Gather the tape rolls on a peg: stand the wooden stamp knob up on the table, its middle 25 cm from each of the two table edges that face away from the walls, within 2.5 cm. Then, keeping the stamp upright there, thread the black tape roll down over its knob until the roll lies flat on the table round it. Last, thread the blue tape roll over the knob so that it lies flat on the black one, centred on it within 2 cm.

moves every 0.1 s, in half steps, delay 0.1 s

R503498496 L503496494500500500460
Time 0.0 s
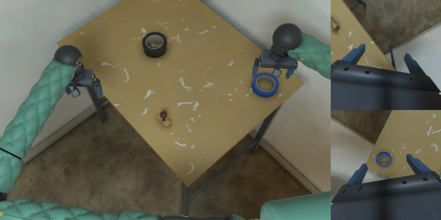C563 R590769424500600500400500506110e697758372 L419777412500600500400500507110e377730293

L513502494500502500500
R502496498 L534508494500508500500
L558518492500514500500
L581526492502520500500
L595532490502522500500
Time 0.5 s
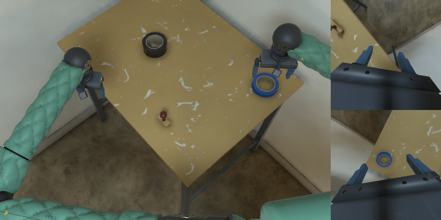C563 R590769424500600500400500506110e697758372 L428781412500600499401500514070e378736295

L603534489500524500500
L599534491500524500500
L597536492500524500500
L597536490500522500500
L603538489500522500500
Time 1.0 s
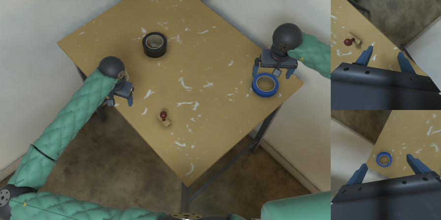C563 R590769424500600500400500506110e697758372 L454791410500600500407500536070e385754304

L604536487500524500500e536546553
L601534489500524498500e535538555
L595532490500524500500e542550552
L593534492500522500500
L578524493500518498500e539540543
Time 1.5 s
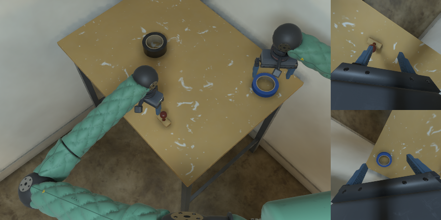C563 R590769424500600500400500506110e697758372 L481801408499600499417500555070e394767316

L558516494500512498500e522510538
L534506494500508500500e511496528
Le507500515
L503498496
hold
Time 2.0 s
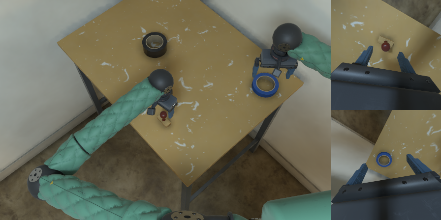C563 R590769424500600500400500506110e697758372 L491805407500600499422500562070e399770323

hold
L502496498
hold
L505494497
hold
L503494496
hold
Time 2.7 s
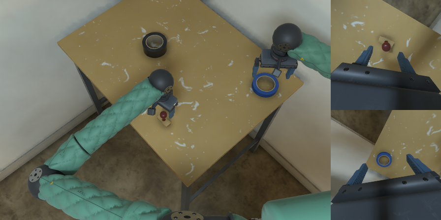C563 R590769424500600500400500506110e697758372 L491805407500600499421500562070e399771323

hold
L500516498
L501536496
L501546496
L502542498
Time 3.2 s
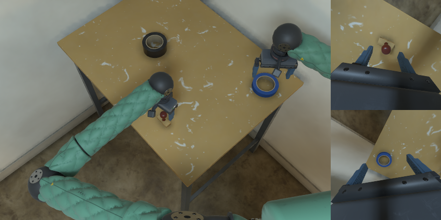C563 R590769424500600500400500506110e697758372 L491810406500600499421501562070e399772322

L503536496
L505530497
L502516498
hold
hold
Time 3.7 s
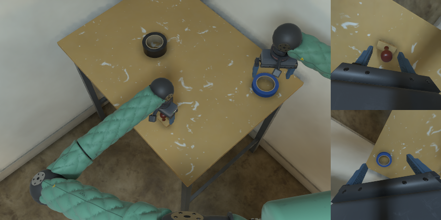C563 R590769424500600500400500506110e697758372 L491818406500600499421500562070e400774320

L502496498500500500460
L502496498500500500460
L500496498500500500460
L500496498502500500460
L503496496502500500470
L503496496500500500500
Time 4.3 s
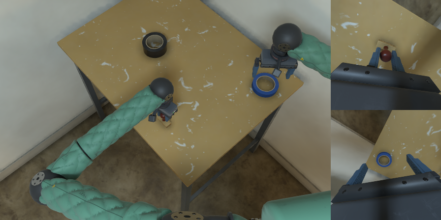C563 R590769424500600500400500506110e697758372 L491818407500600500421500562030e400774320

L502494498
L500480498
L500466498
L500462498
L502464498
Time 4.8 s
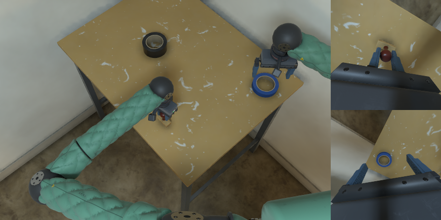C563 R590769424500600500400500506110e697758372 L491815406500600500421500562029e399773321

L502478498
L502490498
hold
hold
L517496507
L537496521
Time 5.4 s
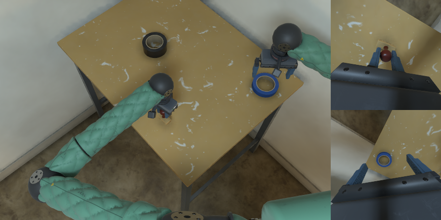C563 R590769424500600500400500506110e697758372 L491810407500600500421500562029e399772322

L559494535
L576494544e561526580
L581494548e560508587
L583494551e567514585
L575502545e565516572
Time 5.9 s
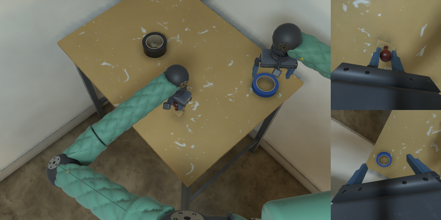C563 R590769424500600500400500506110e697758372 L507810416500600499421500562029e411778338

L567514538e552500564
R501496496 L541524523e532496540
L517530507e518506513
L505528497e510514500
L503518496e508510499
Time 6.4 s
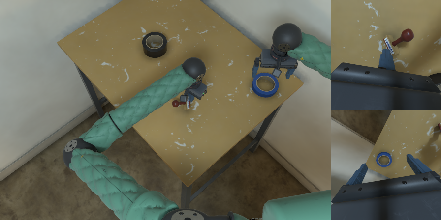C563 R590769424500600500400500506110e696758372 L520815425500600499421500562000e421779349

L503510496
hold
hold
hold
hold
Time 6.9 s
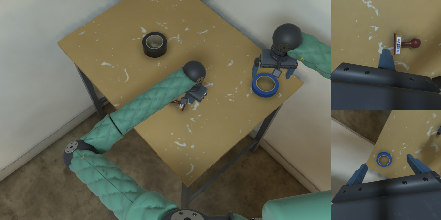C563 R590769424500600500400500506110e697758372 L520818425500600500421500562000e421780348

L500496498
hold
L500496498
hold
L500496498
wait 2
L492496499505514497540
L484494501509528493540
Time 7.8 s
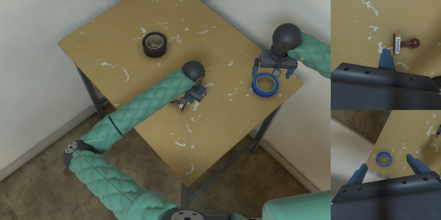C563 R590769424500600500400500506110e696758372 L519818425501600501424500565000e420779347

L479490504510534492540
L481490505508534489540
L481490507508534489530
L479492504508532489500
L479492504508532489500
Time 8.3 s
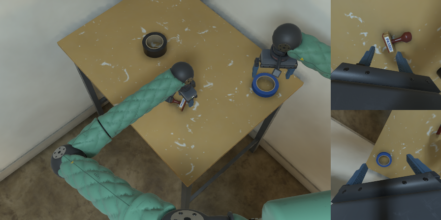C563 R590769424500600500400500506110e697758372 L514817427511599506446501584060e413775342

L479494504506534489500
L479492504506534487500
L481492503504534487500
L481494503504534489500
L481494505502532488500
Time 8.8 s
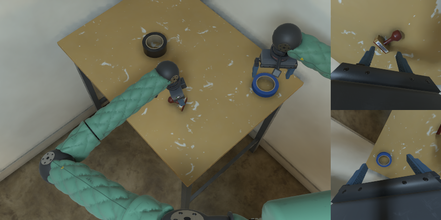C563 R590769424500600500400500506110e697758372 L508816428524597506474500597060e406770336

L481492505502534486500
L481490503502534486500
L479490503500532486500
L480490501500532488500
L479492503498534487500
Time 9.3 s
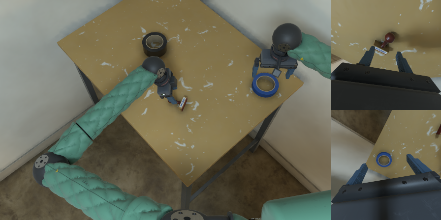C563 R590769424500600500400500506110e697758372 L502814430536593498505500600060e403767333

L479492503498534487500
L479492503498534487500
L482492501498532487500
L490492500497520491500
hold
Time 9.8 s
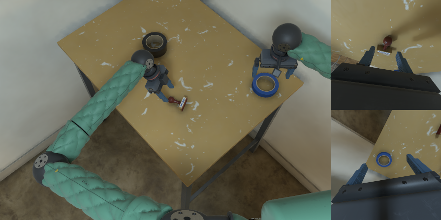C563 R590769424500600500400500506110e697758372 L497813431544588484535500594060e403767333

hold
hold
hold
L502498498
L502500498
hold
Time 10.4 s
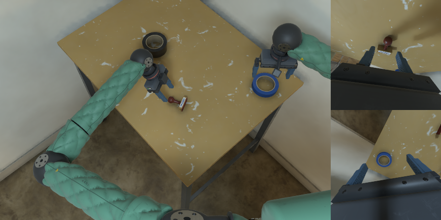C563 R590769424500600500400500506110e697758372 L497813431544588483536500593060e403767334

hold
hold
L513516496500506502500
L523536494500510502500
L524548492500508500500
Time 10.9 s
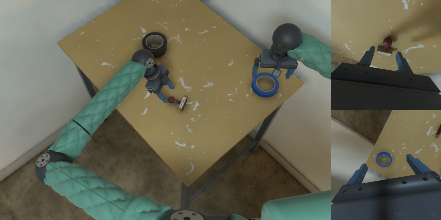C563 R590769424500600500400500506110e697758372 L498816431543588481538501592060e404768334

L515544493
L509536493
L503528496
L500514498
hold
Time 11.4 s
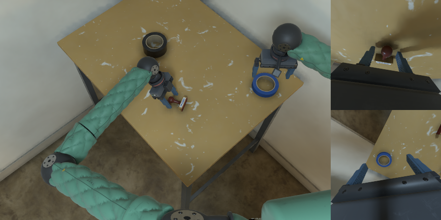C563 R590769424500600500400500506110e697758372 L501827430543588480541501591060e407773335

hold
L502496498502500500460
L500496498500500500460
L500496498500500500460
L500496498500500500461
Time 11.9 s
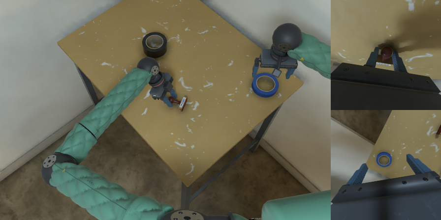C563 R590769424500600500400500506110e697758372 L501827430543588480541500591030e407773334

hold
hold
L502490498
L503464496e502490514
L503434494
L503416496
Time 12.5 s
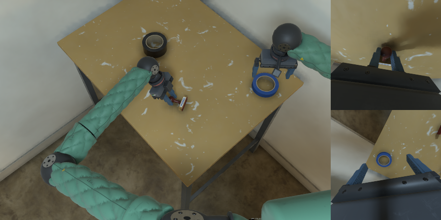C563 R590769424500600500400500506110e697758372 L501824430543588480541500591029e406772335

L504418499500500500500
L502450500
L502480498
hold
L500496498
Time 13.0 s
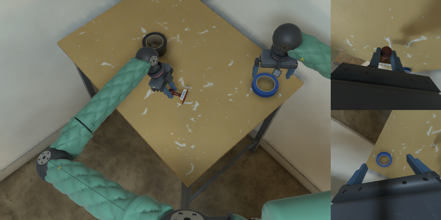C563 R590769424500600500400500506110e697758372 L501810430543588481540500591029e405767336

hold
hold
L509494497506492511500
L513492496510482524500
L513490496509478528500
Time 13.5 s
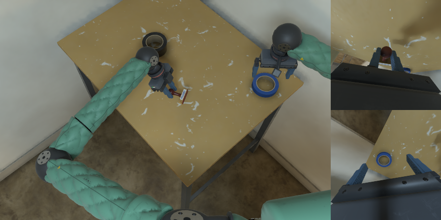C563 R590769424500600500400500506110e697758372 L502809430539591485537500593029e404766337

L513492494509478528500
L513492496509478530500
L513492496507480530500
L513492494505480529500
L514492492503478531500
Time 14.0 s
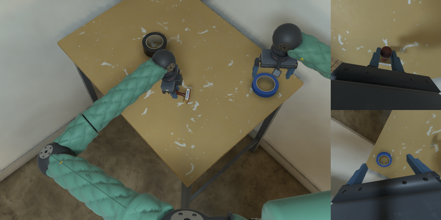C563 R590769424500600500400500506110e697758372 L504808429517598497519500598029e406765341

L514492492503478531500
L515490494503480531500
L513492494501480531500e542502550
L513492494499478530500e539488553
L514492492497480530500e539474557
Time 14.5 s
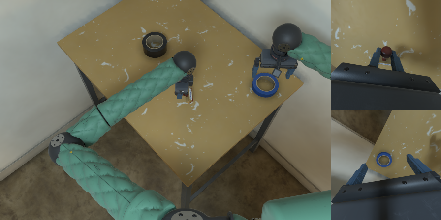C563 R590769424500600500400500506110e697758372 L508807428489599500499500600029e414765351

L514490492497480530500e540470560
L514490492497480530500e542470560
L514492492495478530500e546468561
L513492494493480527500e544444564
L514492492494482525500e541418568
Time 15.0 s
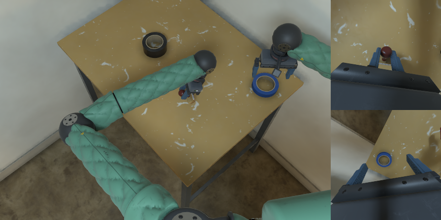C563 R590769424500600500400500506110e697758372 L511806426463593492479500598029e423757365

L514490492491480527500e549404571
L514490492489480527500e557404569
L515488493489478527500e567404568
R503498496 L514490492489478527500e571414561
L514488492487478526500e581420559
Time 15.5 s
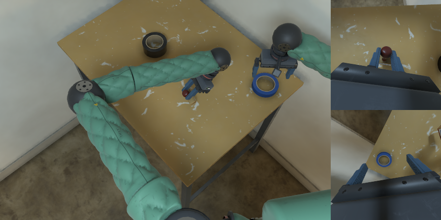C563 R590769424500600500400500506110e696758372 L514805425444579476462500592029e435732382

L515488493485478526500e590426556
L517490493485480526500e591436550
Re495502503 L515490493485480526500e594444545
L516490491484478524500e596450541
L515488493482478523500e601452538
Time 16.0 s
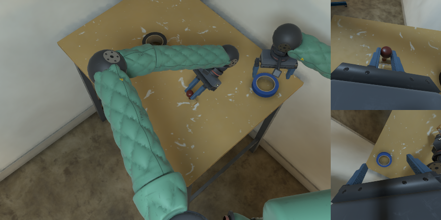C563 R591769424500600500400500506110e697758372 L517803423433559455444500583029e455711394

L511506494487486516500e582482528
L505528495e550514517
L499540496
R496496497 L498542498
L498536498
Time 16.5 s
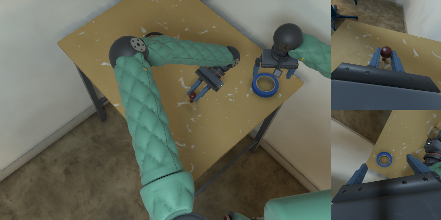C563 R591769424500600500400500506110e697758372 L519807422433547443435500576029e469706400

L500522498
L502514498
L502512498
L500508498
hold
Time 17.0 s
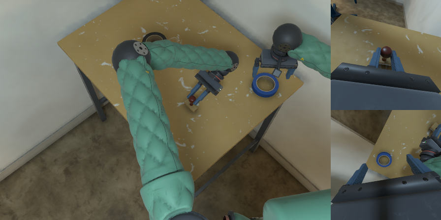C563 R590769424500600500400500506110e697758372 L520814423433547443436501576029e471711400

R500496498
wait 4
L498498498
hold
hold
L498496498500500500531
hold
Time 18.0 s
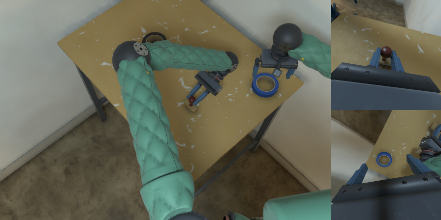C563 R591769424500600500400500506110e697758372 L519815423433547443436501576029e471711400

hold
hold
hold
L508480503
L516454511e521486506
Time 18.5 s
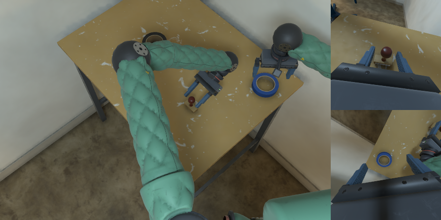C563 R591769424500600500400500506110e697758372 L519815423433547443436501576060e470711400

L521438518e525476506
L523438518e533472508
L518452513507498493500e514472502
L507472505517498483500e481476493
L498482500523500473500
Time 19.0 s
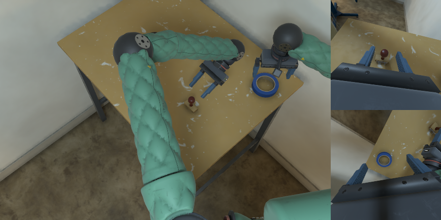C563 R591769424500600500400500506110e697758372 L524801427435552444435500576060e473702400

L499486496523500472500
R496496497 L500482500523500472500
L500484498523500472500
R500498498 L502484500523500472500
L502484500525500472500e450492475
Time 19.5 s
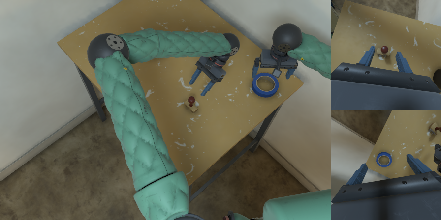C563 R590769424500600500400500506110e697758372 L524797428453579460435500576060e453694392

L504484499523500472500e450494473
L502482498523500473500
L502482500523500473500
L502482500523498472500
L502484498523498472500
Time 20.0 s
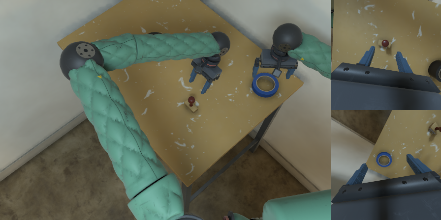C563 R590769424500600500400500506110e697758372 L525794428473594477436500577060e440692384

L504482499523500472500
L504482499525500472500e451512465
L504482501523500473500e452512463
L504486499516500480500e470514476
L504494499508500491500
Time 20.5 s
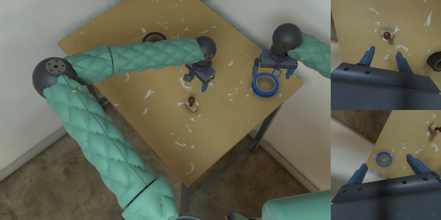C563 R590769424500600500400500506110e697758372 L525790428499600499435500576060e421694371

L504496499
hold
R502498498 L500498498500500500510
L492500511
L483506529500498500500
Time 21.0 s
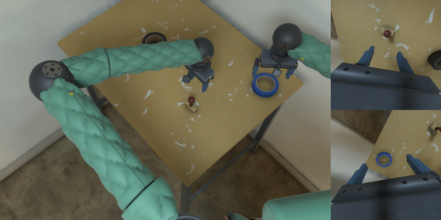C563 R590769424500600500400500506110e697758372 L525790429500600500435500576070e420694371

L473514552
L463520573500496500500e517520519
L455526582e521520522
L453528583502496500500e523524522
L449530585502496500500e524530524
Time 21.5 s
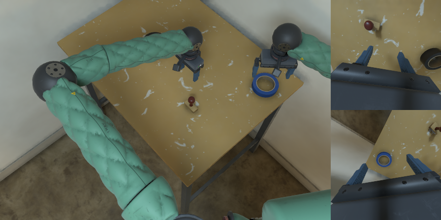C563 R590769424500600500400500506110e697758372 L516796447500600499433501575070e422697372

L449526585502496500500e528530527
L448522588502496500500e533528530
L451526585502496500500e537534533
L451526587502496502500e543538536
L451528587502496502500e548540539
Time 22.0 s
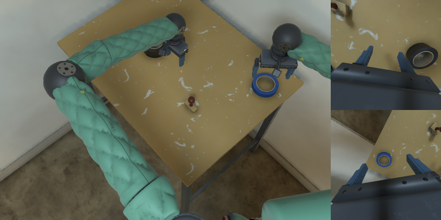C563 R590769424500600500400500506110e697758372 L502804470501600499431501572070e426703377

L455530586502496500500e554544542
Re493504503 L461522585502496500500e562542543
L470518570e560540541
L475512550502498500500
L485498528502498500500
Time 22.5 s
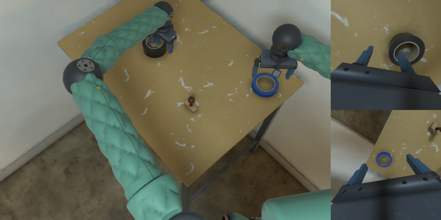C563 R590769424500600500400500506110e697758372 L491812492500600499429501570070e436711384

hold
L502496498
hold
hold
hold
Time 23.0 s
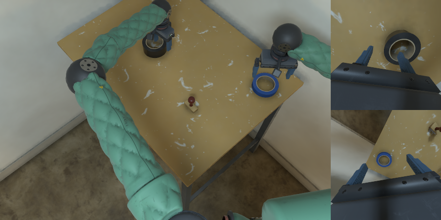C563 R590769424500600500400500506110e697758372 L489812495500600500428500570070e438712385

L498520502
L495542503
L496552501
L500540498e533534518
L501520496
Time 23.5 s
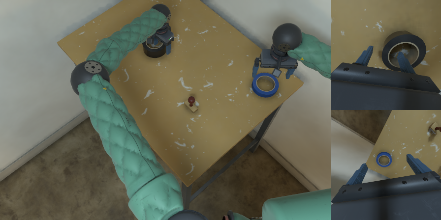C563 R590769424500600500400500506110e697758372 L488821496500600499428501569070e440717386

hold
hold
L502494498500500500460
L502496498500500500460
L502496498500500500460
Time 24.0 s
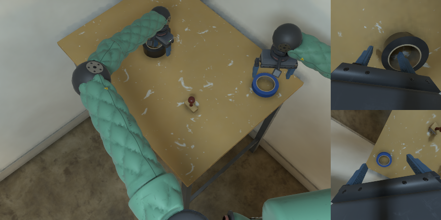C563 R590769424500600500400500506110e697758372 L488823495500600499428501569068e441718387

L503496496500500500460
L503496496500500500464
hold
hold
hold
L500492498
